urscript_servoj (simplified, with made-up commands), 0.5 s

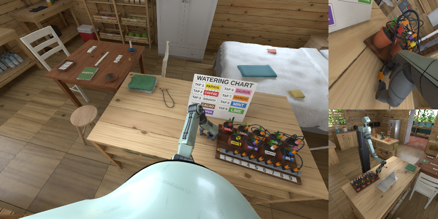R joints 5 22 74 -41 -103 77, 571 -174 829, -22 -3 -98, -5 -100 4, 12, tips 22 35 129, 23 78 130, 8 53 89, -14 49 80. Torso joints 700. Base. Camera 102 18 1673, 59 15 -79, 25 -97 0
servoj([0.0821, 0.3819, 1.2996, -0.7154, -1.8057, 1.3371])
rq_move(229)
set_thumb([0.022, 0.035, 0.129])
set_index([0.023, 0.078, 0.130])
set_middle([0.008, 0.053, 0.089])
set_ring([-0.014, 0.049, 0.080])
set_torso([0.700])
set_base([0.000, 0.000, 0.0000])

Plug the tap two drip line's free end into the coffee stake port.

servoj([0.1096, 0.5244, 1.0702, -0.6429, -1.9386, 1.6567])
set_thumb([0.022, 0.034, 0.129])
set_base([0.000, 0.000, -0.0001])
